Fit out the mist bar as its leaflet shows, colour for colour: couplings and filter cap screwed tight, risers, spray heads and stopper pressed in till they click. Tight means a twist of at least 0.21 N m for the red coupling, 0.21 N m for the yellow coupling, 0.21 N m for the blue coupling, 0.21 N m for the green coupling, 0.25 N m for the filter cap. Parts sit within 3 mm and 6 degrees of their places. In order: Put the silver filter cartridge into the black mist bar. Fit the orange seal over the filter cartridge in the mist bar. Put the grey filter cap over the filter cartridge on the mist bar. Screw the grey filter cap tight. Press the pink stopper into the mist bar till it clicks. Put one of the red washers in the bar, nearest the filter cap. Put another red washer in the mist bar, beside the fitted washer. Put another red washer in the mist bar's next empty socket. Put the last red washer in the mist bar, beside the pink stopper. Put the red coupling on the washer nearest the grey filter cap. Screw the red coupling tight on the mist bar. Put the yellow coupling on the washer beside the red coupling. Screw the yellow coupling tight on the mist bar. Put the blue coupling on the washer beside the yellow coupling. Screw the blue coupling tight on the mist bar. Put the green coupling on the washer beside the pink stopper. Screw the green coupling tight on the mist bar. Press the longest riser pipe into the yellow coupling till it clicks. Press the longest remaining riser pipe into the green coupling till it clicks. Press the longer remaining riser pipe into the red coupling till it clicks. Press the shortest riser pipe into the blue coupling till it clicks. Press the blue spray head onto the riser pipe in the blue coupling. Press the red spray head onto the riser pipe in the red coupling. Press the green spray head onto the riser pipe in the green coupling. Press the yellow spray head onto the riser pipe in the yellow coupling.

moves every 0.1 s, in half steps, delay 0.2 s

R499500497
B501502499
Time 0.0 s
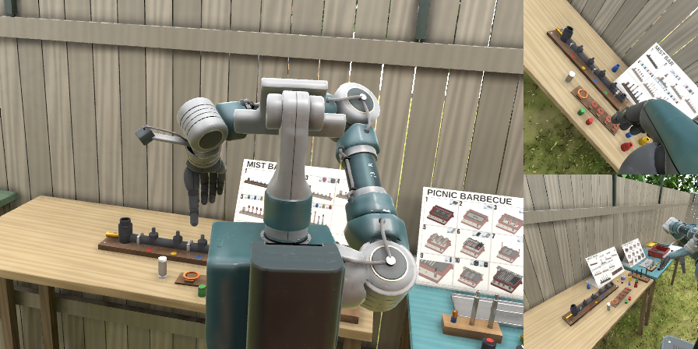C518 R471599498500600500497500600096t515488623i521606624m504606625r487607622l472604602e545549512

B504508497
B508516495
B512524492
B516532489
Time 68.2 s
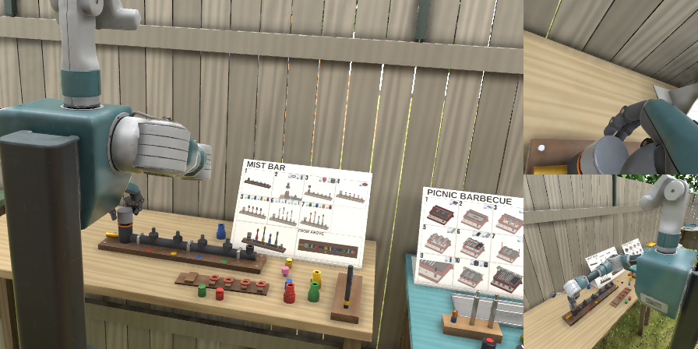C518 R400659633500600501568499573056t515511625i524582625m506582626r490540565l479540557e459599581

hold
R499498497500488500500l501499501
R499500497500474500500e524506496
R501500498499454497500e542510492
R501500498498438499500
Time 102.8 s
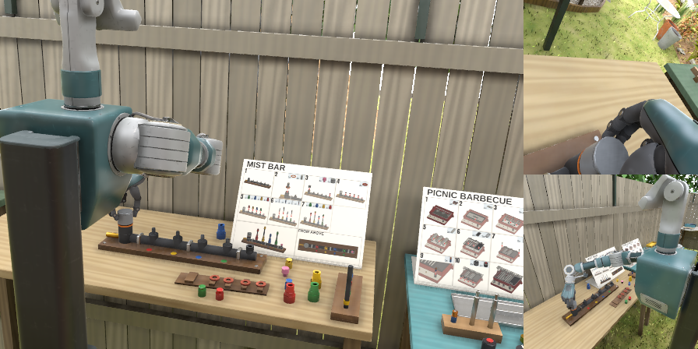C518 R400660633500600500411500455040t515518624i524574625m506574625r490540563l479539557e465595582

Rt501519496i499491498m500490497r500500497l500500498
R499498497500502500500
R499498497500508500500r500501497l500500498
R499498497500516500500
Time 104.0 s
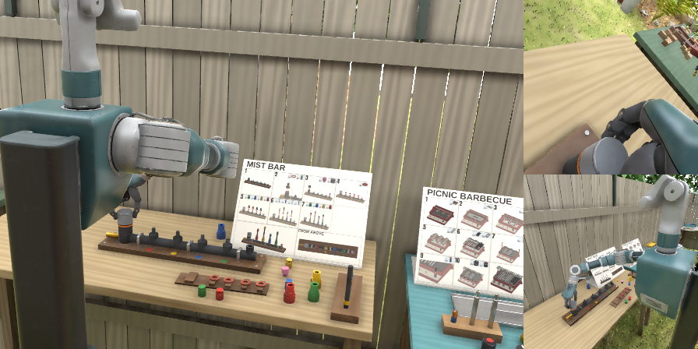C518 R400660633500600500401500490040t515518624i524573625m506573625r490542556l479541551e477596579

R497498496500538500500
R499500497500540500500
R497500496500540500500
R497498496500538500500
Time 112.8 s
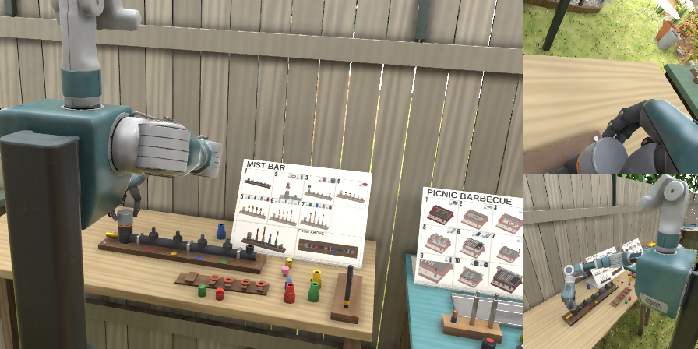C518 R400660633500600500411500455044t515516624i523575626m506575625r490541566l479539560e464596582

Rt500503500m500499500
Rt501511499i500495499m500497499r500500498l500500498
Rt501518497i499492498m500494497r500500497
Rt501519497i499490498m500492497l501500497
R499498497t501519496i499489497m500490497r500500497l501501497
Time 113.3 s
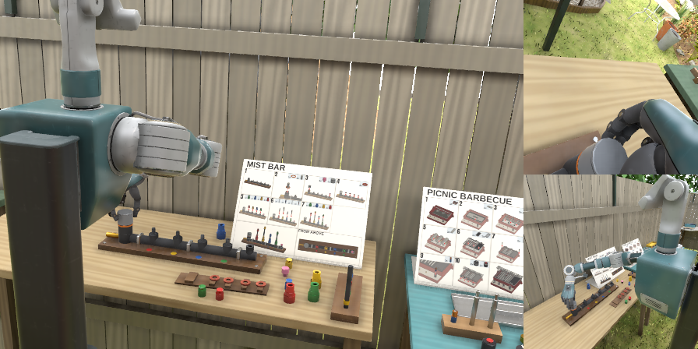C518 R400660633500600500411500455042t515516624i524573626m506573625r490541566l479539559e464596582

Rt501519497i499489498r500500497
R499498497501504498500l500500498
R499498497501510498500r500500497l500500498
R499498497500518500500
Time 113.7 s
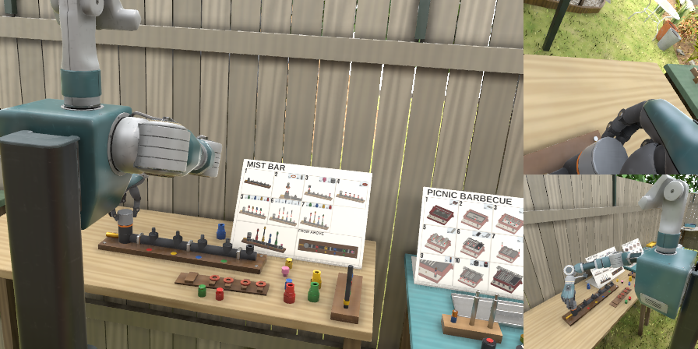C518 R400660633500600500411500455039t515517624i524572625m506571625r490541562l479540556e464596582

R501498498500526500500r500501497l500501498
R501498498500532500500
R501498498500536500500
R499498497502540501500t504519496r500501498l500501498e540496491
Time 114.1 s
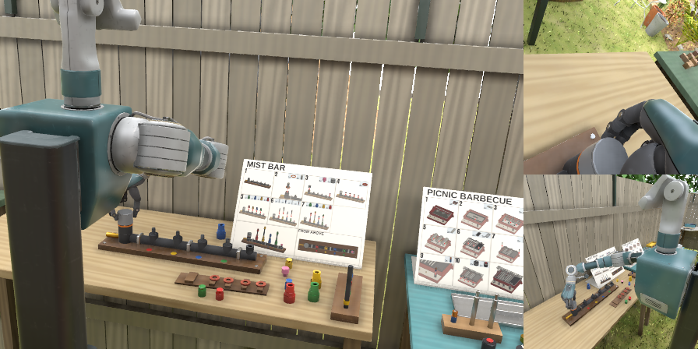C518 R400660633500600500405500468039t514517624i524572626m506572625r490541559l479540553e469597581

R499500497502540501500e538492492
R499500497500540500500
R499498497500538500500r499501499l500501499
R499498497500538500500
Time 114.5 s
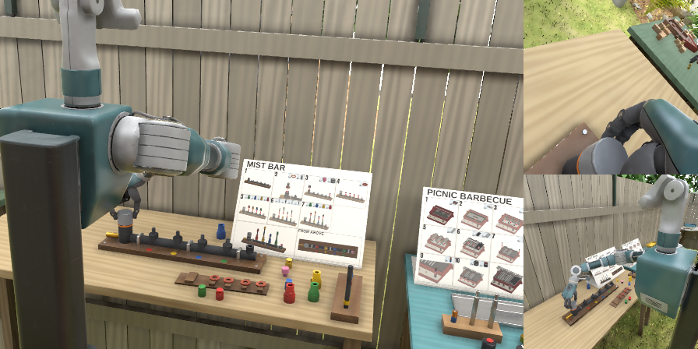C518 R400660633500600500400500495039t514517624i524572626m506572625r490542557l478541551e477596579

R499498497500540500500
R497500496500540500500
R497500496500538500500e517478502
R497498496500538500500e513474505
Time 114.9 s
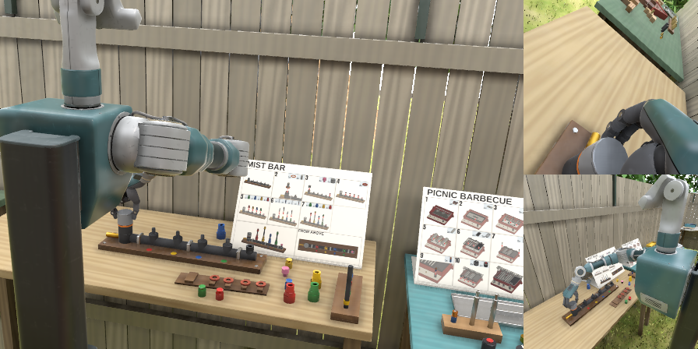C518 R400660634500600500403500524039t514517624i524572626m506572625r490543556l478542551e483594577

R497498496501540498500e510478503
R497500496501540498500e504482502
R497500496500540500500
R497500496500538500500
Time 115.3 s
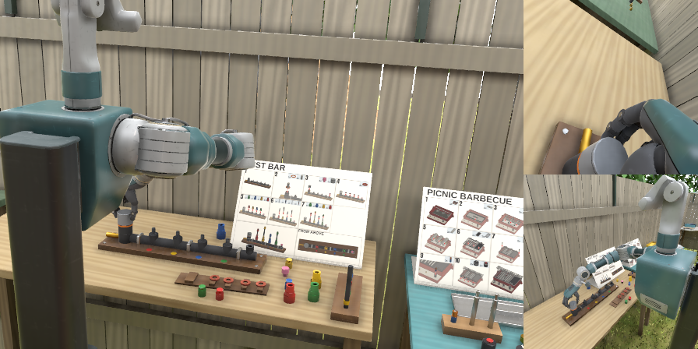C518 R400660634500600500413500549039t514517624i524572626m506572625r490543556l478542551e486590578

R497500496500538500500t505519497
R496500496501540498500
R496500496501540498500
R496500496498540499500
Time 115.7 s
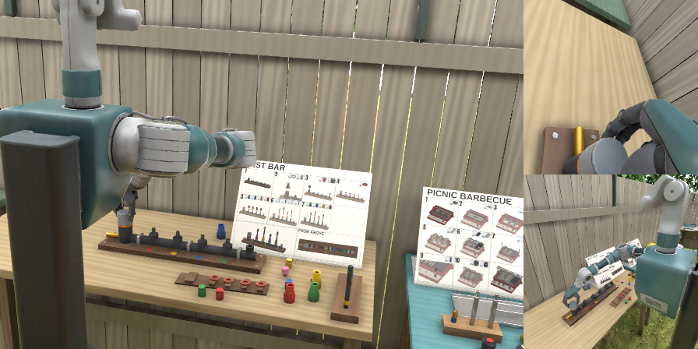C518 R400660634499600500430499571039t515517624i524572626m506572625r490543556l478542551e487589578

R496500496498540499500
R496500496501540498500
R494500495501538498500e480514504
R494500495500538500500e477512506
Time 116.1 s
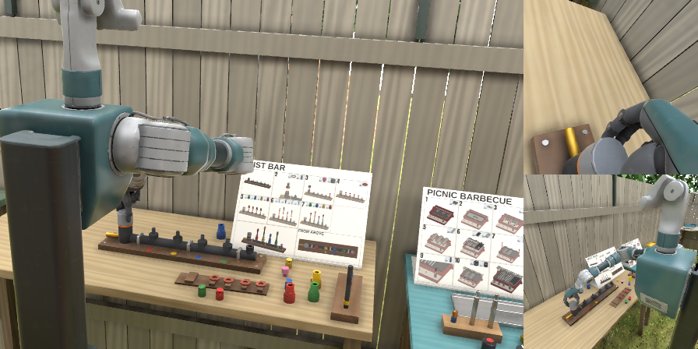C518 R400660634500600500453500588039t515517624i524572626m506572625r490543556l478542551e486593577

R493500496500538500500
R493500496500540500500
R493500496499540497500
R493500496499540497500
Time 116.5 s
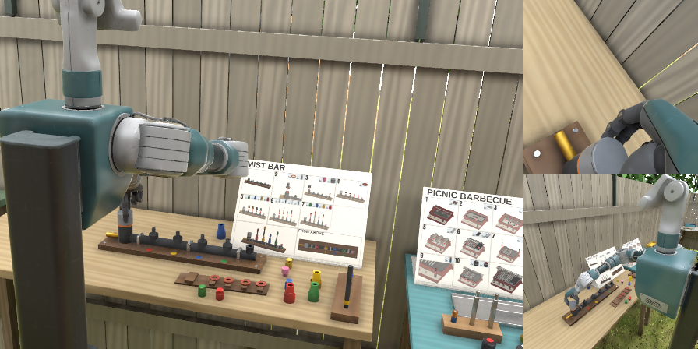C518 R400660634499600500478500598039t515518624i524572626m506572625r490543556l478542551e482595578

R493500496500538500500
R493500496500538500500e468510506
R493500496500538500500e462508508
R493500496499540497500e461510507
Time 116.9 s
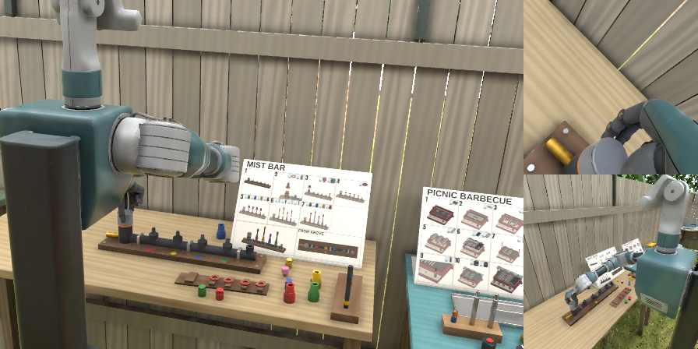C518 R401660634499600500506500600039t514517624i524572626m506572625r490543556l478542551e477599578

R493500496499540497500t506519496i498489497m500491498e460512504
R493500496498540499500e460512504
R493500496500538500500e461510503
R492500498500538500500
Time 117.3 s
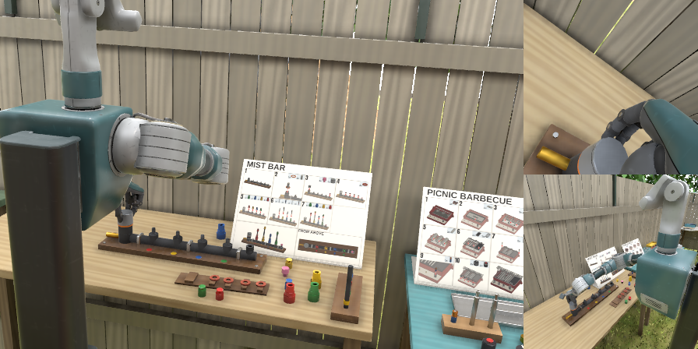C518 R401660634500600500534500594039t515517624i523572625m506572625r490543556l478542551e470601579

R492500498500538500500
R492500498498540499500
R490500497498540499500
R490500497500536500500
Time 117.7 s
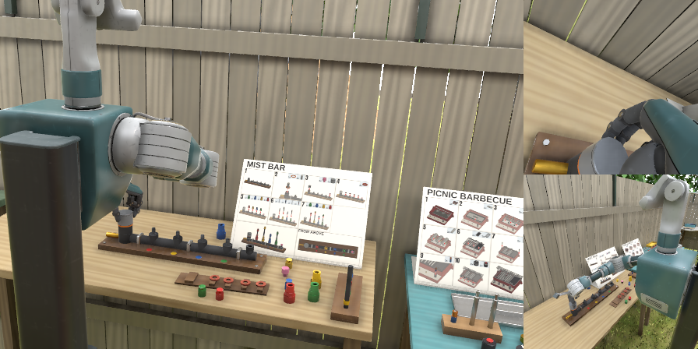C518 R401661634500600500558500581039t515517624i523572625m506572625r490543556l478542551e463603580

R490500497500530500500
R492500498500524500500
R492500498500516500500
R492500498500508500500
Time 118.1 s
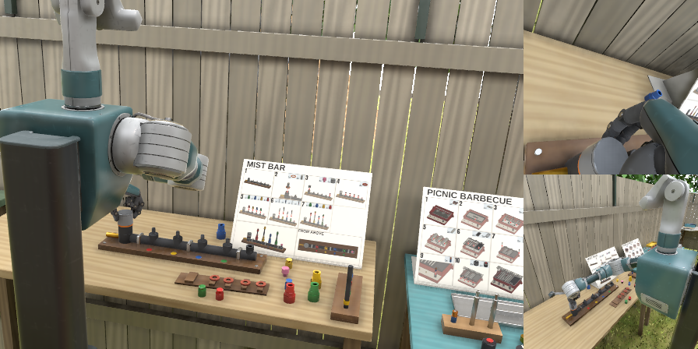C518 R401661634500600500576500565039t515518624i523572625m506572625r490543556l478542551e456605579

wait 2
Rt503511499i500494499m500495499
Rt500501500i500499500m500499500
Rt500499500i500501500m500501500
Rt500498500i500501500m500501500
Rt501498500i500502500m500502500
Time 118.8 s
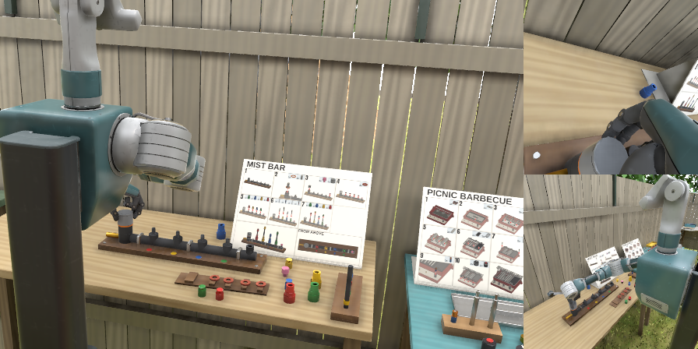C518 R401661634500600501580500560040t515517624i523573625m506572626r490543556l478542551e453605579

R495500497498500499500t501497500i500502500m500502500
R495500497t501494500i500508500m501508500r500498502l500499501
Rt500496500i500507500m501509499r500499504l501498505
Ri500505500m501508499l500498504
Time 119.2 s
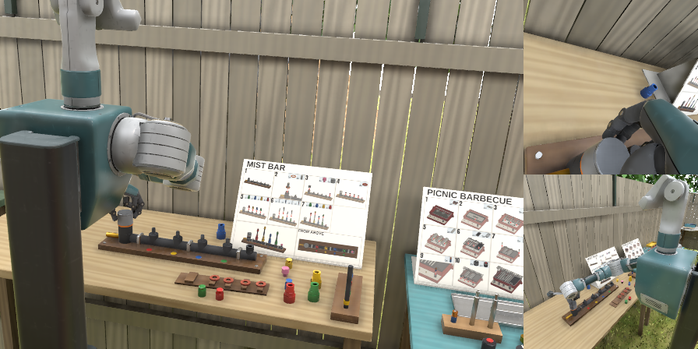C518 R400661634500600500580500560046t515515624i523576626m505576626r490543556l478542551e453605579

Rm500502500r500499506l501498506
Rm500499500
Rr500499505l501499504
Rm500498500r500500502
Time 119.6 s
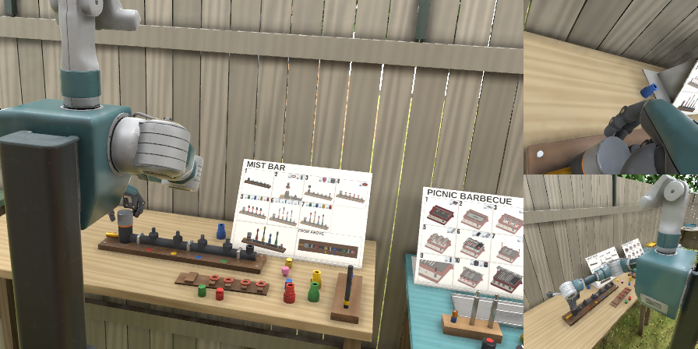C518 R399661634500600500580500560057t515511624i523582626m506585625r490541561l478540555e452605579

Rm500499500r500500502
hold
R499502497500494500500
R500504496500480500500e519494503
R502506496500462500500e538490504
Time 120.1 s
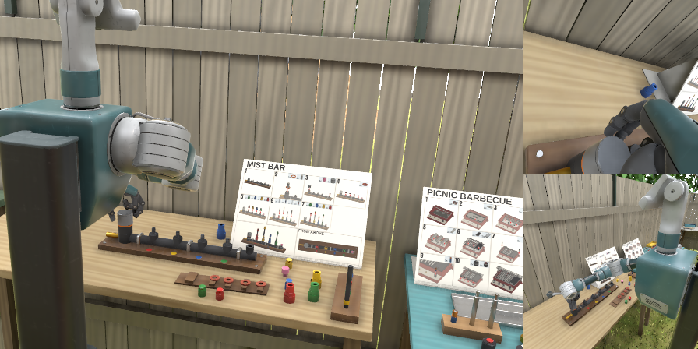C518 R400661634500600500580500560056t515511624i523582626m506582625r490540566l479539559e452605579

R503502499500442500500e557486502
R501500498500426500500e572484500
R501498498502414501500e582478497
R499500497499408502500e584474493
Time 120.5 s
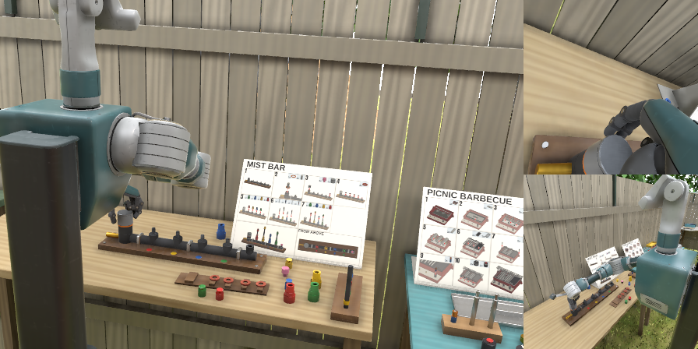C518 R400662633500600500562500578056t515511624i523582626m506582625r490540566l479539559e460604579

R499498497499404502500e581470491
R499500497500404500500e572470489
R498498499502404501500e563466491
R498498499499408502500e546462494
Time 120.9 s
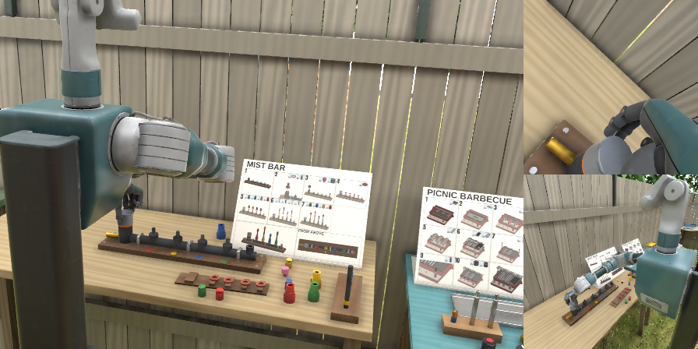C518 R400662633501600499503501600056t515511624i523582626m506582625r490540566l479539559e476598579

R498498499499416502500e529458501
R498498499499422502500e512450508
R498500499499430502500e500460509
R498496504499438502500
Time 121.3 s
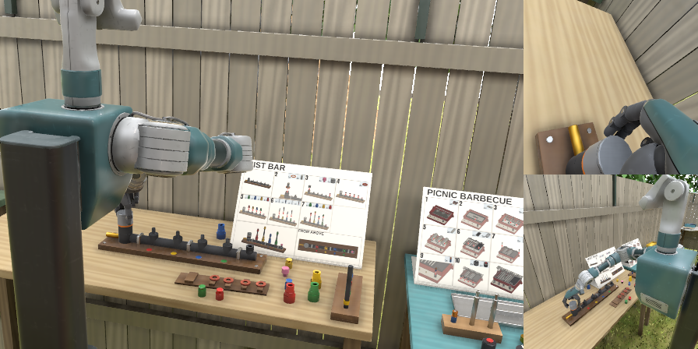C518 R400662633501600500441501581056t515511624i523582626m506582625r490540566l479539559e486591578

R497498501499442502500
R497498501502436501500e487548495
R496500498500428500500e473570491
R497500496500422500500
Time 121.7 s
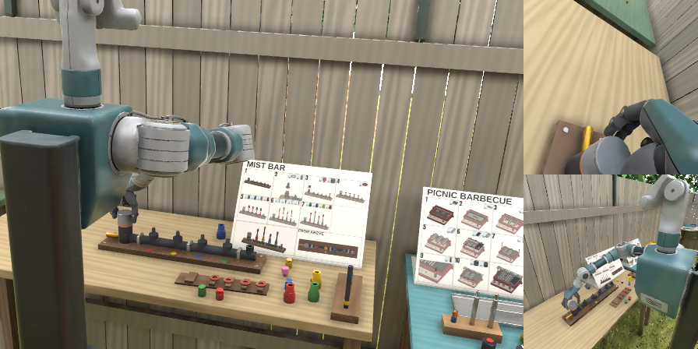C518 R400662633501600500411501546056t515511624i523582626m506582625r490540566l479539559e485586579

R497500496500414500500
R496498498500412500500
R496498498500426500500
R496498498500448500500
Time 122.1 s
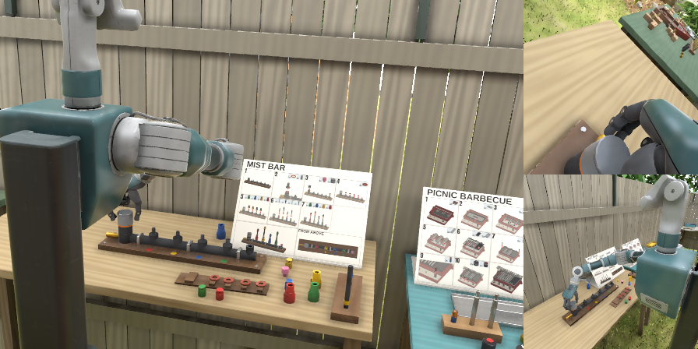C518 R400662633501600500400501493056t515511624i523582626m506582625r490540566l479539559e477597579

R499500497500472500500
hold
hold
hold
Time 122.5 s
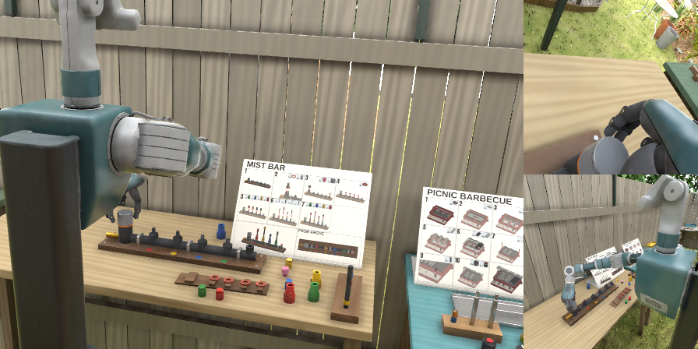C518 R400662633499600500411499455056t515511624i523582626m506582625r490540566l479539559e464597582

hold
R498498499t500503500i500497500m500497500
Rt500505500i500495500m500495500
Rm500495500
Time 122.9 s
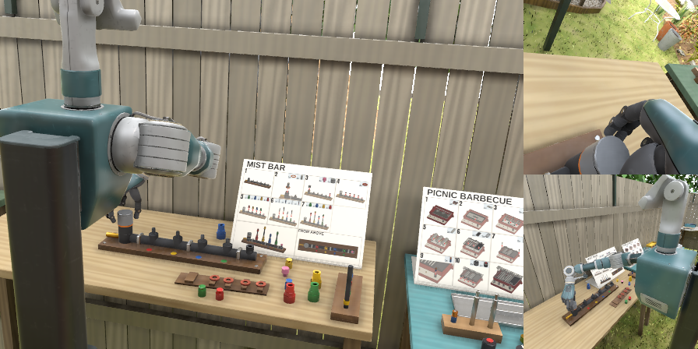C518 R400662633500600500411499454056t515511624i523582626m506582625r490540566l479539559e463597582

Rt500505500i500495500m500495500
Rt500499500i500495500m500495500
Rt500499500i500495500m500495500
Ri500494500m500495500
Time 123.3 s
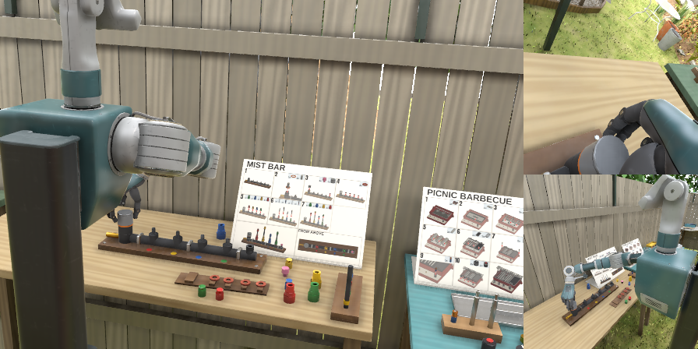C518 R400662634500600500411500454046t515515625i523576626m506576625r490540566l479539559e463597582

Ri500499500m500495500
Rm500495500
Rt500506499i500496499m500498499
Rt501513498i500492498m500495498r500500498l500501498
Rt501520497i499489498m500492497r500500497l501500497
Rm500491497
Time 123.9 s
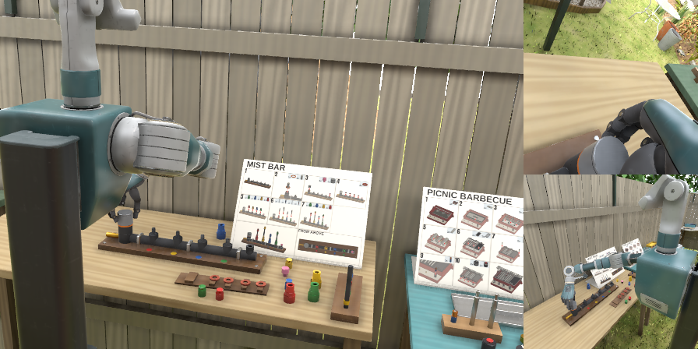C518 R400662634500600500411500454042t515514624i524573626m506571626r490540566l479539559e463597582

Rt502519497i498489498m499490497r500500497l501500497
Rt502513498i499491498m499493498r500500497
R499500497501504498500l500500498
R499500497501508498500m500493498r500501497l500500498
R501500498500516500500l500500498
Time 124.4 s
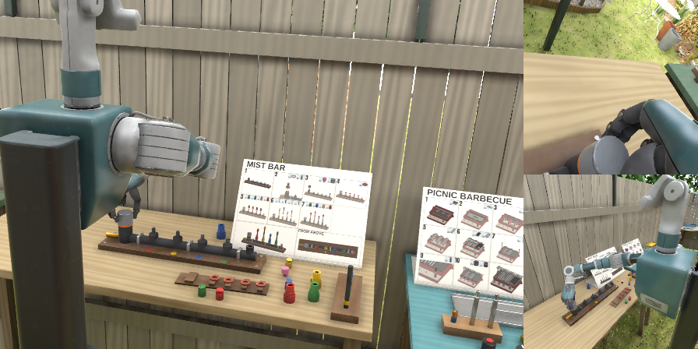C518 R400662634500600500411500454040t514516624i524572626m506571625r490540562l479539555e463597582

R501500498500524500500
R501500498500532500500r500501497l500501498e538500495
R499500497500536500500t502516498e542498492
R500500496502538501500t502518497i499490498m500492497e541498489
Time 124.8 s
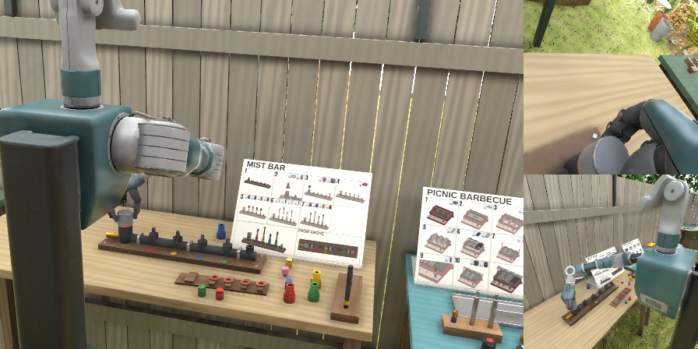C518 R400662634500600500407500464040t514516624i524572625m506571625r490541559l479539553e467598581

R500500496502540501500t503520497i499489498m500491497r500501499l500501499e539498488
R499500497500540500500
R499500497500540500500i498489498r500501499l500501500
R498500495500538500500l500501500
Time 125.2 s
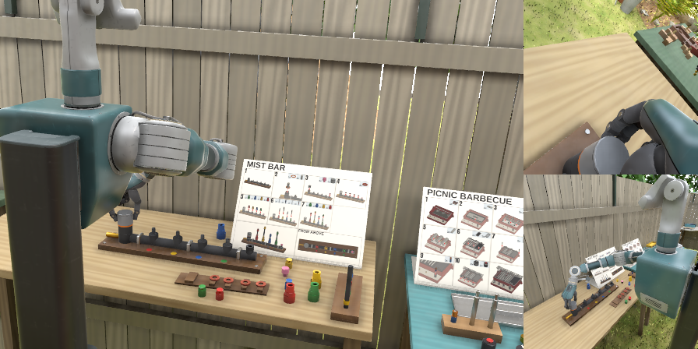C518 R400662634500600500401500490040t514516624i524571625m506571625r490542557l479540551e476597579

R498500495500538500500
R498500495500540500500
R498500495500540500500
R498500495500540500500e514478503
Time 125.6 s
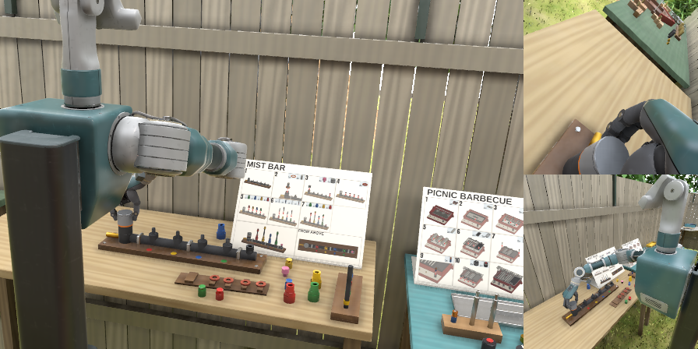C518 R400662634500600500402500517040t514516624i524571626m506571625r490543556l478542551e482595578

R497500496500540500500e509476504
R497500496500538500500t505519496e505480503
R496500494500538500500
R496500496500540500500
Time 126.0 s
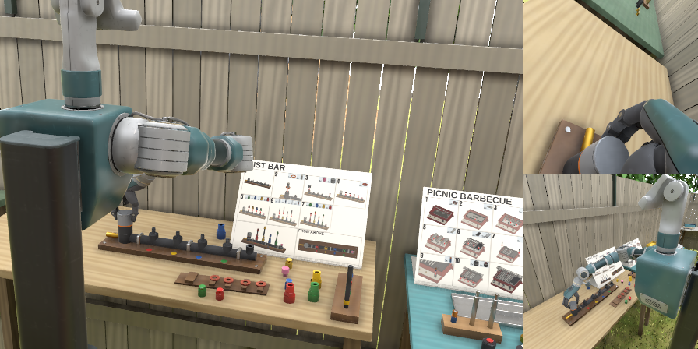C518 R400662634500600500410500544040t514516624i524572626m506571625r490543556l478542551e486591578

R494500495500540500500
R494500495500540500500
R494500495500540500500
R494500495498540499500
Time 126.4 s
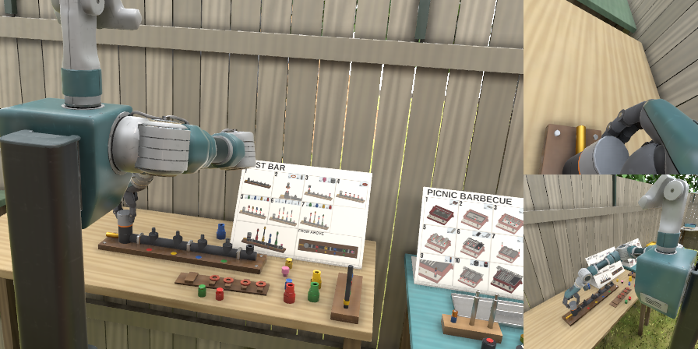C518 R400662634500600500426500567040t514516624i524572626m506571625r490543556l478542551e487590577

R494500495498538499500
R494500495500538500500e485516504
R494500495501540498500e482514504
R492500494501540498500e478516504
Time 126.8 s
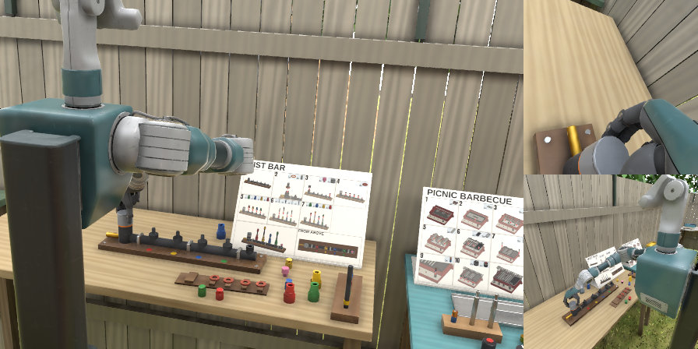C518 R400662634500600500448500585040t514516624i524572626m506571625r490543556l478542551e486593577

R492500494500540500500e476518504
R492500494500538500500
R491502496498538499500
R491502496498540499500
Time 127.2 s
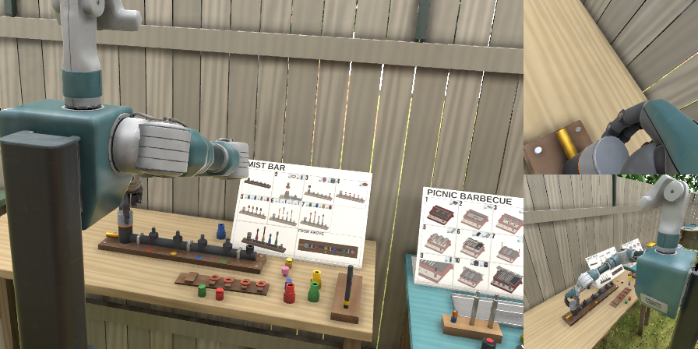C518 R401662634500600501473499596040t514516624i524572626m506571625r490543556l478542551e482596577

R491502496500540500500
R491502496500540500500
R491500496500538500500e463510506
R490500497498538499500e461506507
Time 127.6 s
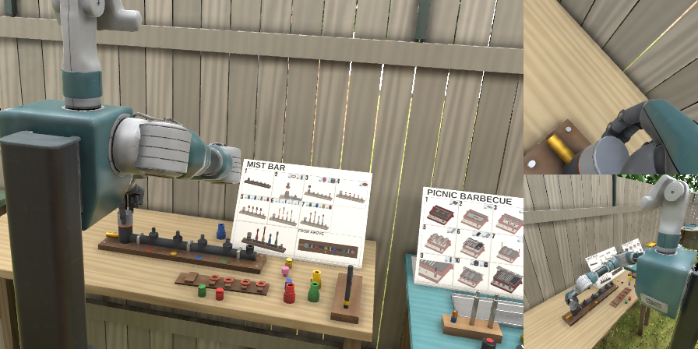C518 R401662634500600501501499600040t514516624i523571626m506570625r490543556l478542551e477600578

R490500497498538499500e460508504
R490502497500540500500t506519497m500491498e460512504
R490502497500540500500
R490500497500540500500
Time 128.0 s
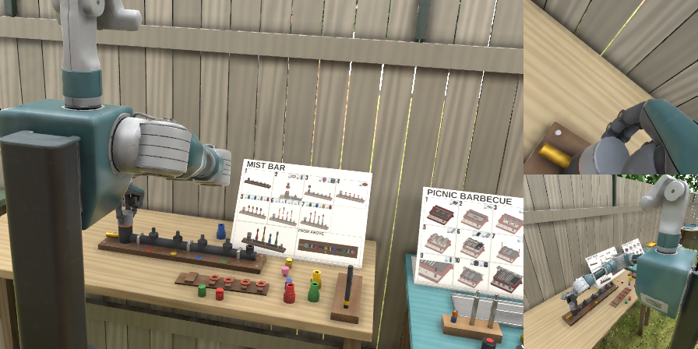C518 R401662634500600500528500596040t513516624i523571626m506571625r490543556l478542551e470602579

R490502497500540500500
R491502496500540500500t510520497m500490497
R494502495497540501500
R494502495497538501500
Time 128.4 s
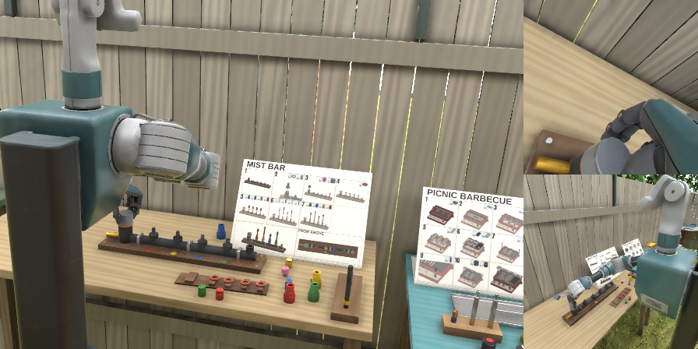C518 R400662634500600501554499584039t512516624i524570626m506571626r490543556l478542551e463604579

R494502495498534499500t509518497i498490497m499487496
R495502493500528500500
R497502492500522500500e478498500
R497502492500514500500
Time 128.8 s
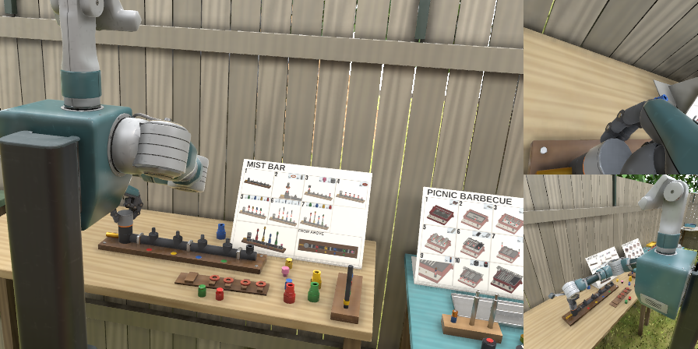C518 R400662634500600500573500568039t512518624i524570625m507573626r490543556l478542551e455606579

R497502492498508499500t511518497
hold
Rt513518497
Rt513517497m499487496
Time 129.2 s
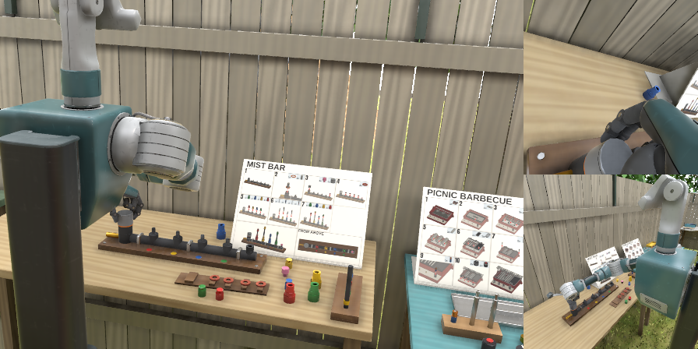C518 R400662635501600501579499562039t512518624i524570625m507574626r490543556l478542551e453606579

Rt506508499i499496499m499493498
Rt499500500i500501500m499500500
Rt499499500m500501500
Rt500498500i500501500m500501500
Rt500497500i499502500m500501500
Rt500496500i499503500m500502500
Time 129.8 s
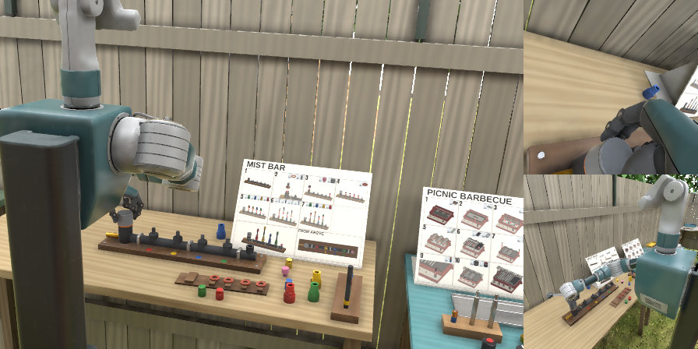C518 R400662634501600501579499561042t511517624i525572625m507576626r490543556l478542551e453606579

Rt501493500i499511500m499507499r500498503l500499501
Rt503496500i499511500m499507499r500498506l501498505
Rt503498500m499504499r500498506l500498504
Ri499501500r500500503
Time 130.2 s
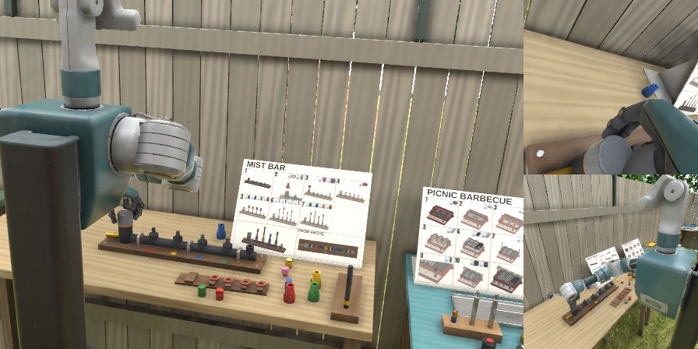C518 R400662634501600500580499560053t512512624i524579625m507581626r490541557l478541551e452606579

Ri500498500m500499500r500500502l501498503
Rm500499500r500500502
Rl501499503
Rr500500502
Rr500500502
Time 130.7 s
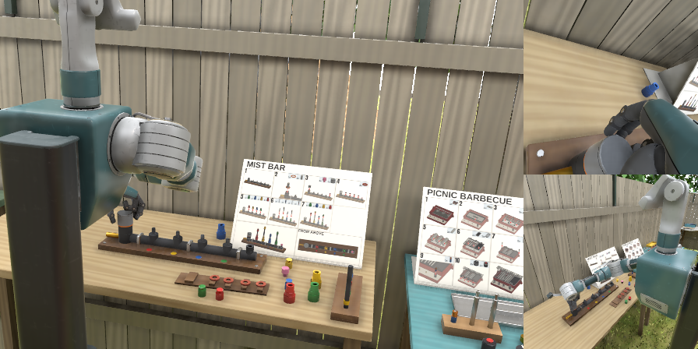C518 R400662634500600500580500560057t514511624i524582625m506583625r490540563l479538557e452606579

R499494497r500500502l500501501
R499486497
R498472499l500501501
R498458499e505476512
R504450497500498500500e513468513
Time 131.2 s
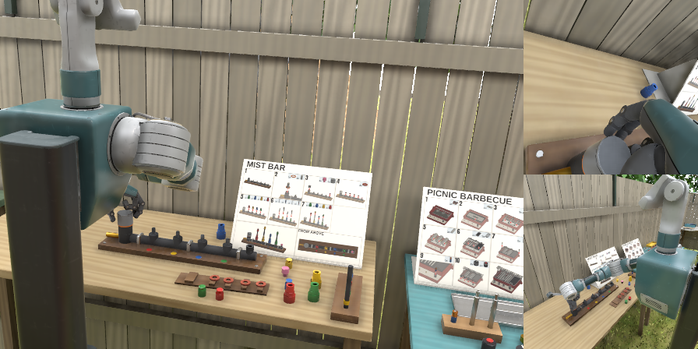C518 R400660634500600500580500560057t514511624i524582625m506583625r490540566l479539559e452605579

R510446494500496500500e523470512
R526456488500488500500e545478505
R544470484500474500500
R556484479500466500500
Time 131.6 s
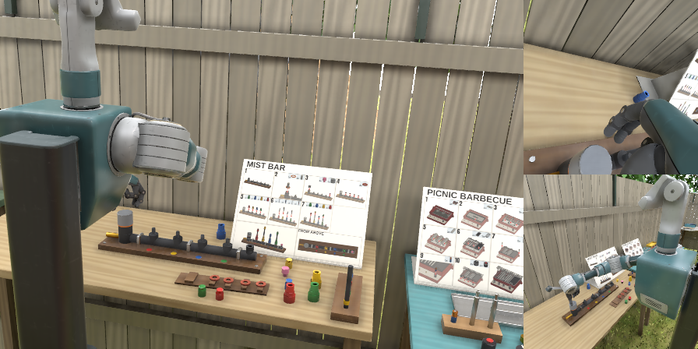C518 R401650633500600500578499562057t514511624i524582625m506583625r490540566l479539559e455600581

R562490475500464500500
R562494475498464499500
R562494475498462499500
R560494474500462500500e596480470
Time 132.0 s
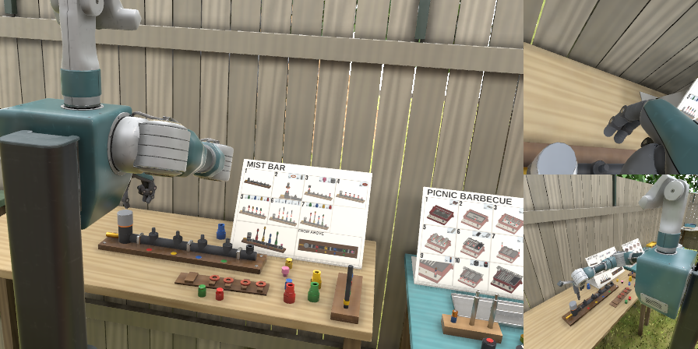C518 R413647629500600501562499579057t514511624i524582625m506583625r490540566l479539559e472598580

R560492474500464500500
R559492476500464500500
R557494475497464501500
R559494476500464500500
